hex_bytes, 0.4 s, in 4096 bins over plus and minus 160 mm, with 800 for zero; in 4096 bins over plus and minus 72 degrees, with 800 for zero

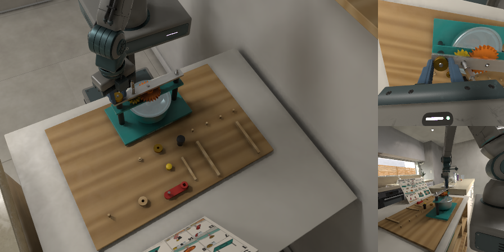R -132 767 524, 1 100 0, 71 -1 70, 29. Base. Camera 954, 9 87 49, 99 -11 0

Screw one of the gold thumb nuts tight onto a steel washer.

7FE7FC80F8087F3BCBC90800800800
